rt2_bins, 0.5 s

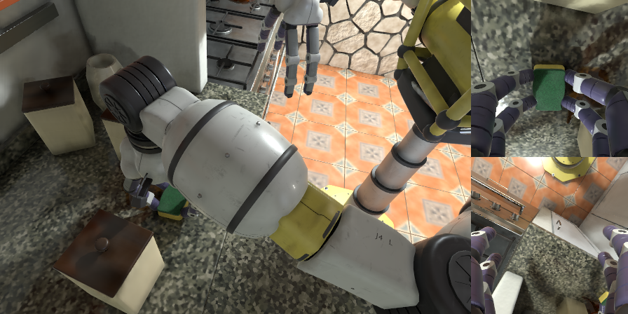R 572 -1 1068, 0 0 -100, -33 94 0, 202, tips 29 -117 235, 29 116 235, -29 116 235, -29 -116 235. L 836 404 932, -2 -8 -100, 99 -16 -1, 50, tips 29 37 235, 29 -39 235, -29 -38 235, -29 37 235. Camera 700 755 1538, -1 -63 -78, -100 -6 6

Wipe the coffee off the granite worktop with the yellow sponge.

0 128 128 128 128 128 128 0 128 128 128 128 128 128 128 128 128 128 128 128 131 128 128 128 128 129 210 128 128 128 128 128 128 128 128 128 128 129 128
